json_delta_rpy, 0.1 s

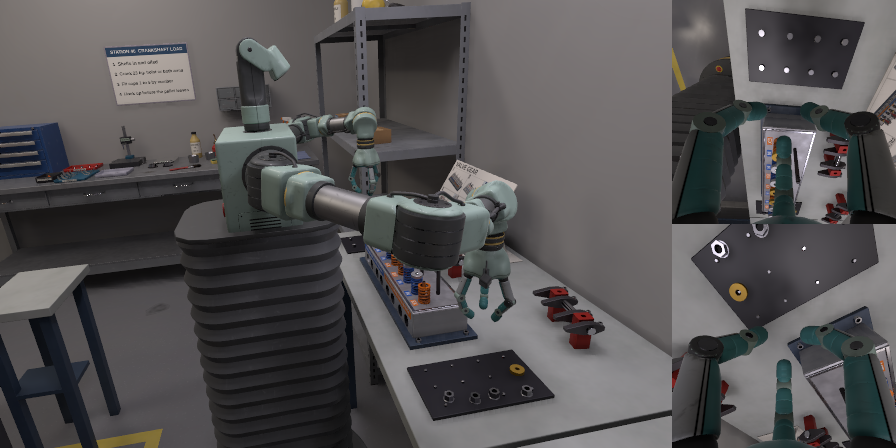R 453 -329 128, -1 0 -100, -50 87 1, 40, tips 0 -28 146, 24 14 146, -24 14 146. L 377 358 224, 0 0 -100, 82 57 0, 41, tips 0 28 146, 25 -14 146, -25 -14 147. Base. Camera 34 -1056 625, 15 93 -34, 98 -18 -6

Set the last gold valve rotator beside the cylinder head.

{"right": {"position": {"x": 10.6, "y": -13.8, "z": -15.4}}}
